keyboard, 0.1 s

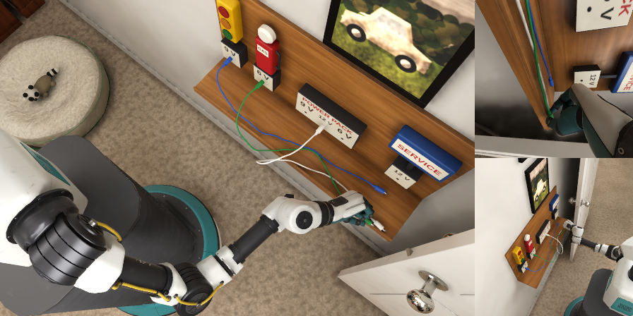R 257 1086 188, 64 67 -37, 65 -21 73, 1, tips 15 35 125, 16 59 126, 6 44 69, -10 41 61, -21 40 55. Base. Camera 1105, -7 95 32, 100 7 0

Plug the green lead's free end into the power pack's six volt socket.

> f1 x1 thumb -1 -2 0 ring 0 0 1
